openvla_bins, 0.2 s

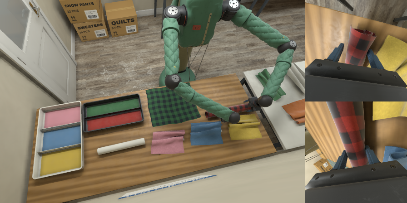R 550 94 1328, -11 -11 99, 17 98 12, 53. L 806 42 1351, -5 21 98, 20 96 -20, 72. Base. Camera 1272, 1 -43 -90

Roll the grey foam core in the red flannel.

128 129 128 139 126 129 111 129 129 129 126 128 128 167 128 128 128
